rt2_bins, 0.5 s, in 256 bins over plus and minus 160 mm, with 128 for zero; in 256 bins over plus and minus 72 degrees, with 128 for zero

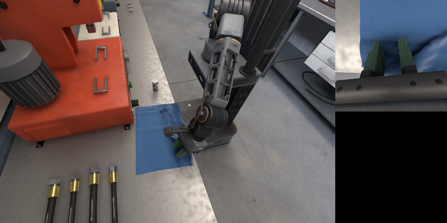R 421 510 25, 49 7 -87, 14 -99 0, 26. Camera 525 728 578, -15 -58 -80, -97 24 1

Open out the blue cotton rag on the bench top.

0 128 128 126 128 128 128 185
